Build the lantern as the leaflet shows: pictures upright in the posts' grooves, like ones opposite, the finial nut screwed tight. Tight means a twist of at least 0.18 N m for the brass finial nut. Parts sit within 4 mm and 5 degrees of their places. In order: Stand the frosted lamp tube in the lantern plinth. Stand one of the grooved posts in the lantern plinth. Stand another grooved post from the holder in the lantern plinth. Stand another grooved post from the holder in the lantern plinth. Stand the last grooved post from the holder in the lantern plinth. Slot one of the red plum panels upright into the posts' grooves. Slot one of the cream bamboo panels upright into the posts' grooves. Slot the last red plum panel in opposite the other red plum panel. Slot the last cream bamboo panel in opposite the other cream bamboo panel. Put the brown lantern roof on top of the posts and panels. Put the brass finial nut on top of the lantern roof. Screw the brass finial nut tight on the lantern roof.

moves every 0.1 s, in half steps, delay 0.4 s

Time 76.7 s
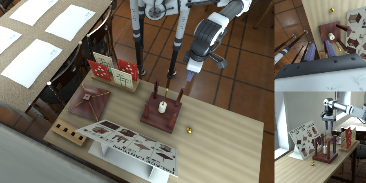C561 R559657358500600500459500409035e613613430

hold
hold
hold
hold
hold
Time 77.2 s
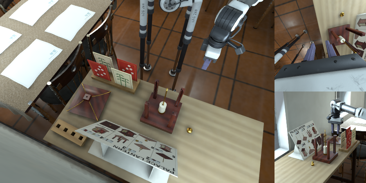C561 R573657368500600500459500409035e627613440

hold
hold
R482500506500508500495
R462500512500518500500
R447500515500528500500
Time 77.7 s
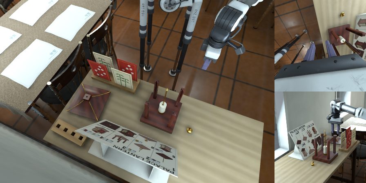C561 R572657368500600500459500409035e626613439

R440500516500536500500
R437500518500540500500
R437500518500540500500
R438502517500538500500
R438502517501540502500
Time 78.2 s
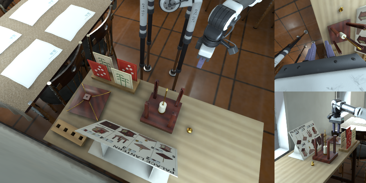C561 R563657370500600500444500417030e625612435

R437500518501540502500
R436500516500540500500
R434500518500540500500e475504444
R433500516500540500500
R433500516501538502500
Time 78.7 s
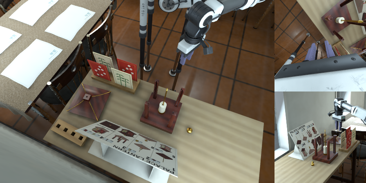C561 R547657375500600500418500443030e621612424

R434500515501538502500
R436502516500540500500
R436502516500540500500
R436502516500540500500
R438500517501540502500
